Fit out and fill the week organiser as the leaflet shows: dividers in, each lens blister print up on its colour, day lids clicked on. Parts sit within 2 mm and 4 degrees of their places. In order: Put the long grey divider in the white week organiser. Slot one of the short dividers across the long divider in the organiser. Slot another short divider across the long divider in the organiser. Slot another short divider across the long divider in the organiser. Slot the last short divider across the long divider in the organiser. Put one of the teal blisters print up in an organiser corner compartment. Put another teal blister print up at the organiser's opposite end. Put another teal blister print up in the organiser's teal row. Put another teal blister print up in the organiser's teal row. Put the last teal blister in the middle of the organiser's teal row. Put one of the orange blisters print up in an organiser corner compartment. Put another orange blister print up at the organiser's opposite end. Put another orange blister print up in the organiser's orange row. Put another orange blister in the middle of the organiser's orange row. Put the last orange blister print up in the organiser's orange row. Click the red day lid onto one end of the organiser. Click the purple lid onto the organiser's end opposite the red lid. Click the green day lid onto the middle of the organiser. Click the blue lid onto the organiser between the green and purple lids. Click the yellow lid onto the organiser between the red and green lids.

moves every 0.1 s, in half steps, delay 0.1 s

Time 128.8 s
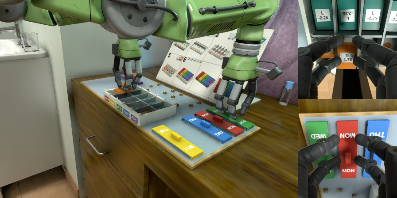C523 R560557379500600500419500441020t518482647i518518647m482518646r482482646e491496343 L486555419501600500557500418011t518514646i518487646m482483647r482517648e410496405

L497506500m500510496r500490496
L497518500
L497526500498500501500m500511496r500489496
L499524498
L499516498r500488495
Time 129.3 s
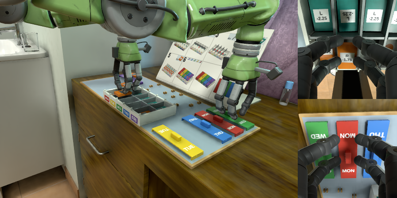C523 R560557378500600500419500441020t518482647i518518647m482518646r482482646e491496343 L486558419500600500557500418011t518514646i518487646m482483647r482517647e410497405

Lm500512495
Lr500487495
Lm500513495r500486495
Lm500514495
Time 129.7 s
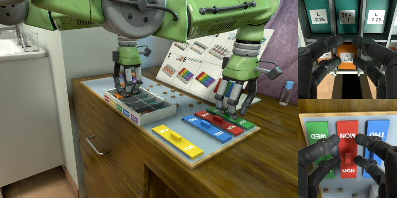C523 R560557379500600500419500441020t518482647i518518647m482518646r482482646e491496343 L486561419500600499557500418011t518514646i518487646m482483647r482517647e410498405

hold
L497500500502502499500m500515495r500485494
Lr500484494
hold
Lm500516494r500483494
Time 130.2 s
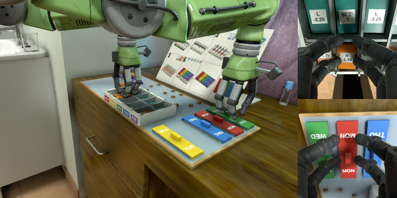C523 R560557379500600500419500441020t518482647i518518647m482518646r482482646e491496343 L486561419500600500556500417011t518514646i518487646m482483648r482517647e409498405

L497498500
Lm500517493r500483493
Lm500518493
L499498498501498502500r500482492
L499496498m500519492
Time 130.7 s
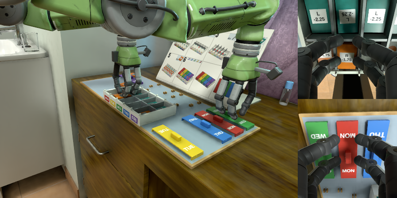C523 R560557379500600500419500441020t518482647i518518647m482518646r482482646e491496343 L486561419500600500556500417011t518514646i518487646m482483648r482517647e409498405

Lr500481492
Lm500520491
hold
Lm500521491r500480492
Lt500505500i500494500m500516491r500485492
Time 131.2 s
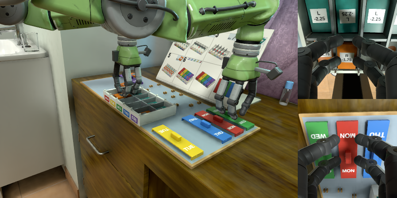C523 R560557379500600500419500441020t518482647i518518647m482518646r482482646e491496343 L486560419500600501557501418011t518514646i518487646m482483648r482517647e410498405

Lt500511500i500488500m500509492r500492493
Lt500514500i500486500m500503493r500497494
Lm500501495r500499495
Lm500499498r500500497
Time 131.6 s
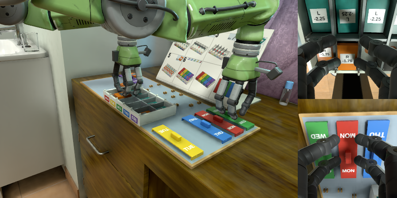C523 R560557379500600500419500441020t518482647i518518647m482518646r482482646e491496343 L486560419500600501557501418036t518527647i518475646m482482643r482518644e410498405

Lt500501500m500498500r500502499
Lm500496501r500504501
Lm500492503r500508503
Lm500492504r500508504
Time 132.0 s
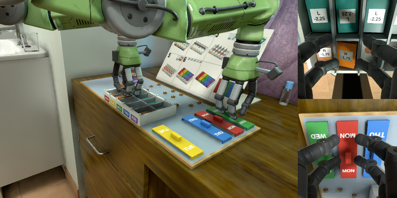C523 R560557379500600500419500441020t518482647i518518647m482518646r482482646e491496343 L486560419500600501557501418041t518529647i518471646m482478643r482523644e410498405

Lm500494503r500506503
Lm500496502
L499494498500510500500
L499484498500530500500r500501500
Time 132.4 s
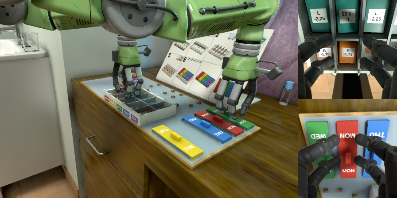C523 R560557379500600500419500441020t518482647i518518647m482518646r482482646e491496343 L486560419500600501556501417041t518529647i518471646m482472647r482528646e410498405

L499476498500556500500
L497476500500584500500
Re501498502 L496478498498600501500e503512500
L493482498498606501500
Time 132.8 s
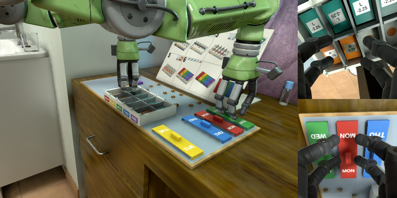C523 R560557379500600500419500441020t518482647i518518647m482518646r482482646e491496343 L486556419500600501514501401041t518529647i518471646m482471647r482529646e410498405

L490484495498608501500
L485490492500608500500
L484496490500608500500
L485504492498608501500
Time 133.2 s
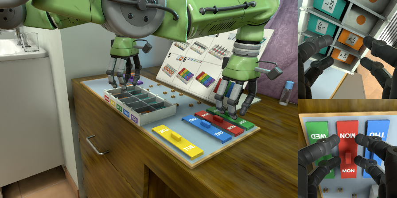C523 R560557379500600500419500441020t518482647i518518647m482518646r482482646e491495343 L484553418500600501442501419041t518529647i518471646m482471647r482529646e409500404

L489510494498602501500
L493512495500586500500
L496510498500562500500
L497504500500532500500
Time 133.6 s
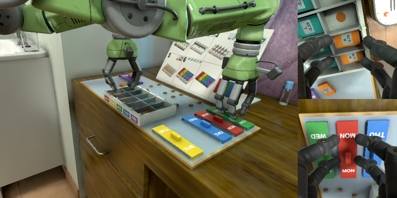C523 R560557379500600500419500441020t518482647i518518647m482518646r482482646e491495343 L482555416500600500404500472041t518529647i518471646m482471647r482529646e407504404

hold
hold
hold
Lt500497501i500500501m500501501r500499501
Lt500481503i500500505m500505503r500500504
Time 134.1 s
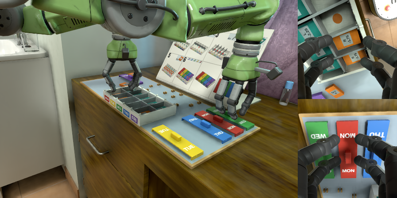C523 R560557379500600500419500441020t518482647i518518647m482518646r482482646e491495343 L482556416500600500402500480041t518528647i518471646m482471647r482529647e407505404

Lt500460499i500511507m500511507r500489507
Lt500445489i500518507m500516507r500483507
Lt500452482m500516504r500483504
Lt500472486m500510501r500489501
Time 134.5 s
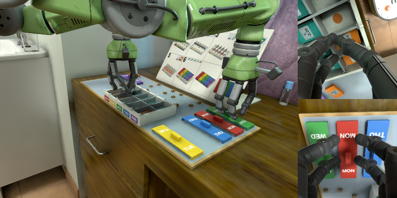C523 R560557379500600500419500441020t518482647i518518647m482518646r482482646e491495343 L482556416500600500402500480000t518484646i518476656m482481655r482519655e407505404

Lt500477485i500513499m500505500
Lt499487490i500517499m500504500r500496500
Lt496496495i500526492m500508493r500493493
Lt489510501i500529477m500507478r500493478
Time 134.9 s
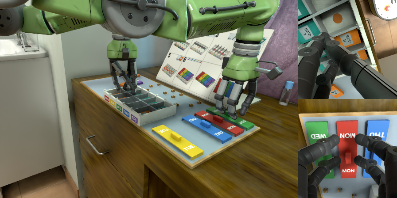C523 R560557379500600500419500441020t518482647i518518647m482518646r482482646e491495343 L482556416500600500402500480000t518474641i518465657m482490655r482511655e407505404

Lt486522503i500522459m500500462r500500461
Lt488519501i500515460m500495461r500504464
Lt495512501i500504473r500505475
Lt496507500i500496488m500498491
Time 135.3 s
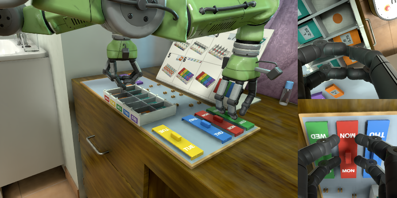C523 R560557379500600500419500441020t518482647i518518647m482518646r482482646e491495343 L482556416500600500402500480000t503496645i518491618m482492615r482508615e407505404

Lm500498496r500502495
Lt499502500i500499496r500501498
L502506499t500501501i500500498
L509516498t500500501i500501499
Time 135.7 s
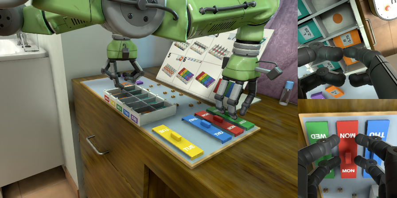C523 R560557379500600500419500441020t518482647i518518647m482518646r482482646e491495343 L482556416500600500402500480000t500501646i518487609m482490608r482511608e407505404

L511526498t500499500
L504528499t500498500i500501499
L500528500t500499500
L497524500
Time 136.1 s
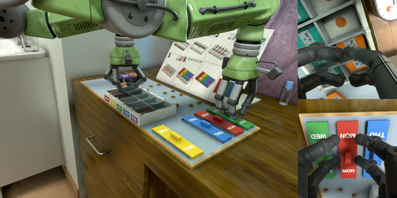C523 R560557379500600500419500441020t518482647i518518647m482518646r482482646e491495343 L484561416500600500402500480000t500500646i518488609m482489608r482511609e408506404

L497520500
L497516500
L497512500
L496510501
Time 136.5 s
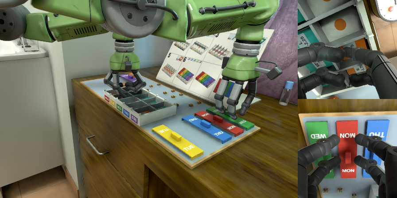C523 R560557378500600500419500441020t518482647i518518647m482518646r482482646e491495343 L484564416500600500402500480000t500499646i518489608m482489608r482511609e408508404

Lt500502502
L497508503
L495508504
Lt500504503
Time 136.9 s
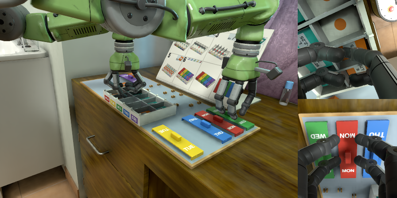C523 R560557378500600500419500441020t518482647i518518647m482518646r482482646e491495343 L484564416501600500402501480000t500497645i518489608m482489608r482511609e408508404

L493508504t500505503
Lt500506503
hold
L493510504
Lt500507503
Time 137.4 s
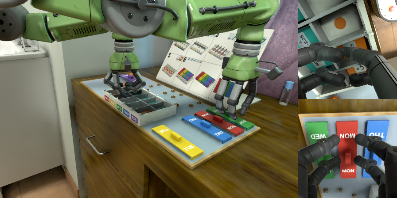C523 R560557378500600500419500441020t518482647i518518647m482518646r482482646e491495343 L484564417501600500402501480000t500497646i518489608m482489608r482511609e408508404

L491510505t500508503
Lt500509503
L493508504t499510503
L493508504t499510504
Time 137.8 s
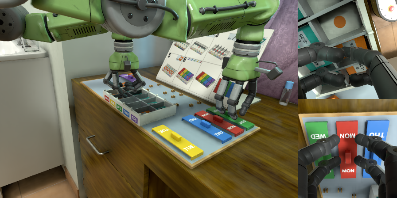C523 R560557378500600500419500441020t518482647i518518647m482518646r482482646e491495343 L484565417501600500402501480000t501497645i518489608m482489608r482511609e407508404

L491508505t499510504
hold
Lt499510504
L491510502
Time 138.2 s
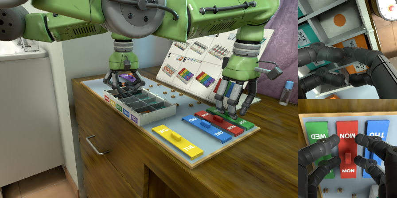C523 R560557378500600500419500441020t518482647i518518647m482518646r482482646e491495343 L483564418501600500402501480000t500499646i518489608m482489608r482511609e407508404

L490510503
L491510505t500510504
L491510505
Lt500510505
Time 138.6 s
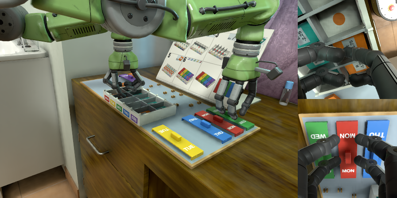C523 R560557378500600500419500441020t518482647i518518647m482518646r482482646e491495343 L483564418501600500402501480000t500500646i518489608m482489608r482511609e407508404

L490510503
L490508503
L491504502
L492494499
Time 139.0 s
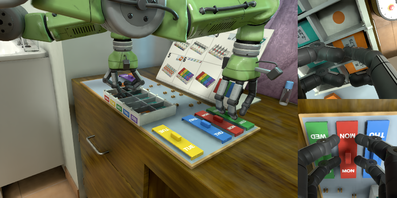C523 R560557378500600500419500441020t518482647i518518647m482518646r482482646e491495343 L483564419501600500402501480000t500500647i518489608m482489608r482511609e407508404

L493480495
L494468500t499507502
L495460515t500496498
L490468532t500492496
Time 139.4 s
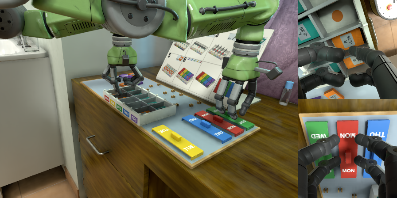C523 R560557379500600500419500441020t518482647i518518647m482518646r482482646e491495343 L482559420500600500402500480003t500508650i518489608m482489608r482511609e406506404

L487482543t501492496
L487494540
L493496522
Lt500499500
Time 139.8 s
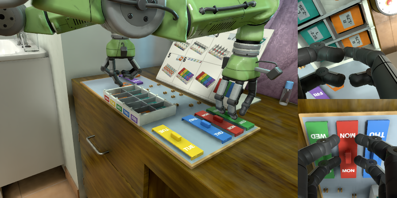C523 R560557379500600500419500441020t518482647i518518647m482518646r482482646e491495343 L480556427500600500402500480000t500500646i518489608m482489608r482511609e406505406

hold
hold
Lt500503501i500500503m500499503r500501503
Lt504519506i500492519m500492519r500508519
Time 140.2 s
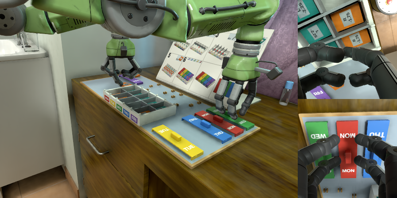C523 R560557378500600500419500441020t518482647i518518647m482518646r482482646e491495343 L480556427500600500402500480000t500500647i518489608m482489608r482511609e406505406

Lt510543507i500470536m500469536r500530535
Lt515560501i500447533m500447533r500553533
Lt512551494i500452517m500451517r500549517
Lt507531493i500471503m500471503r500529503
